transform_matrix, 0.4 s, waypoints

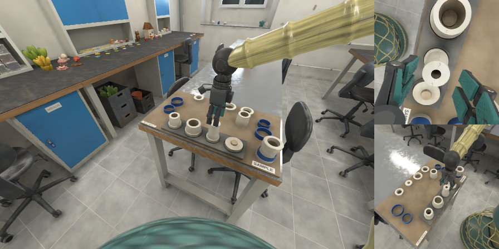R 603 -117 1025, 0 0 -100, 89 -45 0, 66. Base. Camera 134 1 1401, 74 1 -67, 2 -100 0
matrix: 0.453 0.892 0.001 0.603 0.892 -0.453 0.002 -0.117 0.002 0.000 -1.000 1.025; gripper: 0.066
base: 0.000 0.000 0.000

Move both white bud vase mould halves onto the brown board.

matrix: 0.453 0.891 0.000 0.603 0.891 -0.453 0.004 -0.117 0.003 -0.001 -1.000 0.965
